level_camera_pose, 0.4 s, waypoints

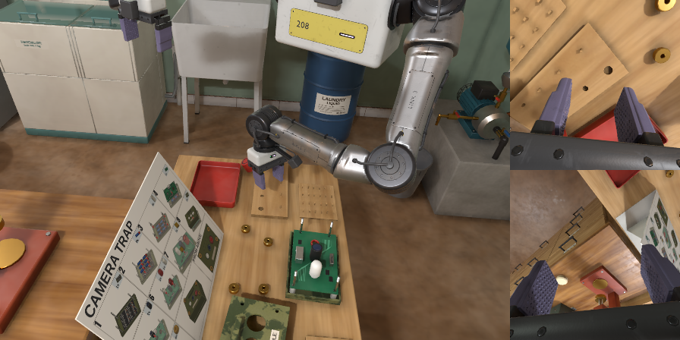R -233 331 872, 0 100 0, 84 0 -55, 94. L 68 687 814, 13 99 -10, -83 5 -56, 50. Base. Camera 803, 3 63 78, 100 -4 0
R442583468500600500584500445094 L517672453513599490417505444050 B500500500

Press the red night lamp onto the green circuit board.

R442582468500600500584500445094 L506673479523597495456506411050
